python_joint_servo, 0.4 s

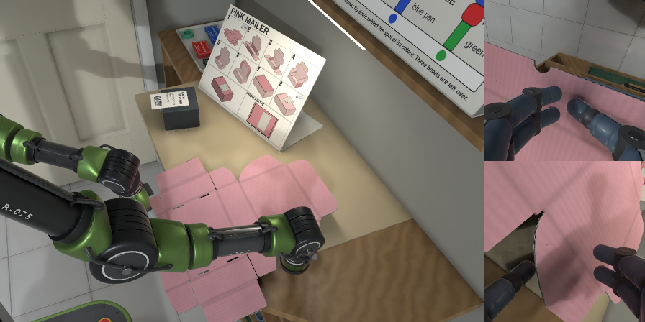R joints 2 26 49 10 -71 -66, 663 -126 47, 37 67 -64, 31 56 77, 56, tips 0 -37 146, 12 36 146, -12 36 146. L joints -34 -14 96 -20 -86 -43, 367 45 6, 25 -37 -90, -6 92 -40, 5, tips 0 11 145, 12 -11 146, -12 -11 146. Torso joints 707. Base. Camera 293 -685 961, 27 66 -70, 93 -38 1
right.servo_j([0.029, 0.462, 0.849, 0.167, -1.236, -1.147])
right.gripper.move(0.056)
right.move_thumb(0.000, -0.037, 0.146)
right.move_index(0.012, 0.036, 0.146)
right.move_middle(-0.012, 0.036, 0.146)
left.servo_j([-0.591, -0.238, 1.679, -0.343, -1.493, -0.756])
left.gripper.move(0.005)
left.move_thumb(0.000, 0.011, 0.145)
left.move_index(0.012, -0.011, 0.146)
left.move_middle(-0.012, -0.011, 0.146)
torso.move(0.707)
base.move(0.000, 0.000, 0.000)

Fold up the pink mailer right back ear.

right.servo_j([-0.018, 0.499, 0.785, 0.164, -1.201, -1.104])
right.move_index(0.012, 0.036, 0.147)
right.move_middle(-0.012, 0.036, 0.147)
left.servo_j([-0.580, -0.228, 1.774, -0.370, -1.563, -0.795])
left.gripper.move(0.007)
left.move_thumb(0.000, 0.013, 0.145)
